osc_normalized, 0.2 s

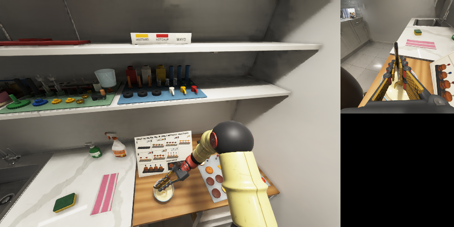R 369 233 130, -39 82 -42, 90 43 0, 9. Base. Camera 65 189 866, 82 -3 -57, -4 -100 0

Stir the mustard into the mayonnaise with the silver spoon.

[0.009, 0.030, 0.002, 0.000, 0.000, 0.000, 1.00, 0.000, 0.000, 0.000]
